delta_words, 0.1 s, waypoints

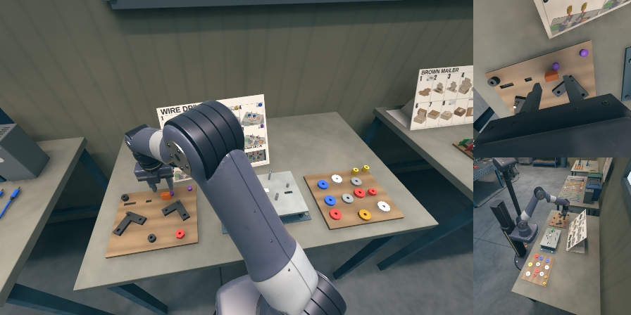R -262 592 425, 0 100 0, 99 0 17, 46. Base. Head -10 46. Camera 677, 0 72 70, 100 0 0

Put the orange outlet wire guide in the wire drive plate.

R left 2 down 33 near 1 tipaway 0 B500499499 E498500
